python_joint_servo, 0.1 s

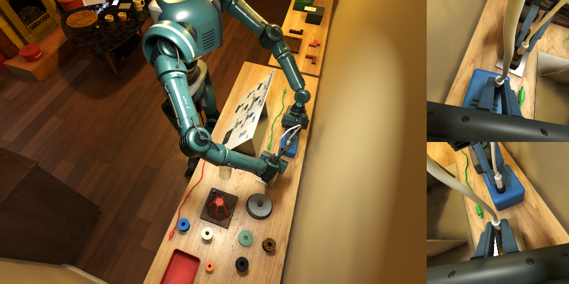R joints 55 48 -87 65 134 -49 -94, 507 -226 84, 12 71 -69, 98 -18 -1, 13. L joints 65 -5 -103 35 130 -41 -73, 542 -124 87, 3 -67 -74, -100 -5 1, 13. Torso joints 493. Base. Camera 433 -781 996, -20 49 -85, 93 36 -1
right.servo_j([0.965, 0.833, -1.518, 1.137, 2.340, -0.850, -1.644])
right.gripper.move(0.013)
left.servo_j([1.142, -0.081, -1.804, 0.602, 2.266, -0.708, -1.271])
left.gripper.move(0.013)
torso.move(0.493)
base.move(0.000, 0.000, 0.000)

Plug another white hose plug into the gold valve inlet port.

right.servo_j([0.966, 0.832, -1.518, 1.135, 2.341, -0.851, -1.644])
right.gripper.move(0.000)
left.servo_j([1.135, -0.087, -1.800, 0.585, 2.267, -0.710, -1.282])
left.gripper.move(0.006)
